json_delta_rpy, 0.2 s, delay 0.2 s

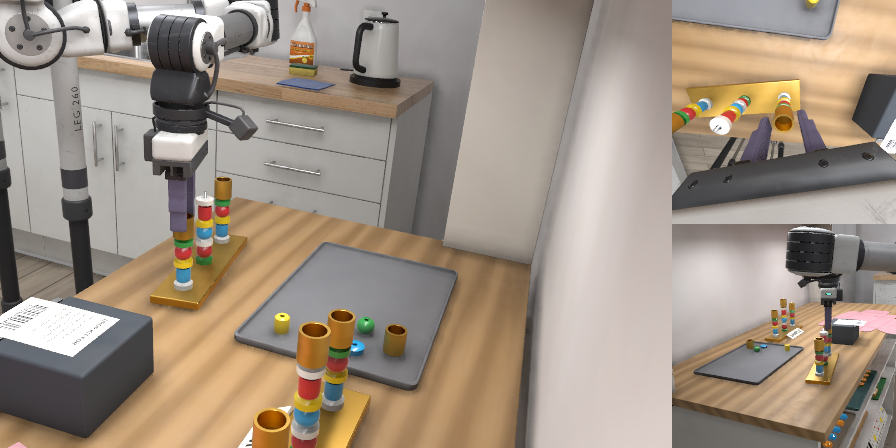R 595 -29 124, 0 1 -100, 52 -85 0, 37. Base. Camera 1141 -587 436, -45 81 -37, 85 52 9

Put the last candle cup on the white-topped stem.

{"arm": {"position": {"x": 35.2, "y": 7.4, "z": 3.8}, "rotation": {"roll": 0.0, "pitch": -0.1, "yaw": -0.5}}}
